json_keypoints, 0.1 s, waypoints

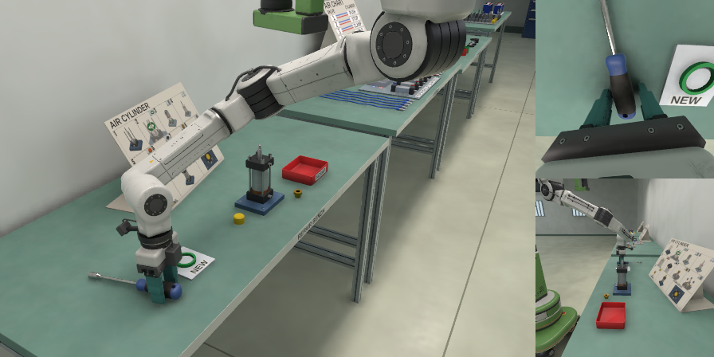R 677 292 15, -4 -2 -100, 49 -87 0, 48. Base. Camera -52 676 684, 65 -61 -45, -68 -73 1
{"arm": {"points": [681.5, 295.1, 134.7, 660.3, 322.0, 14.8, 693.7, 263.0, 14.9]}, "base": [0.0, 0.0, 0.000]}

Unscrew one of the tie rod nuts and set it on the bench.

{"arm": {"points": [681.0, 295.5, 136.0, 658.2, 325.0, 16.1, 694.9, 261.0, 16.1]}, "base": [0.3, 0.4, 0.000]}
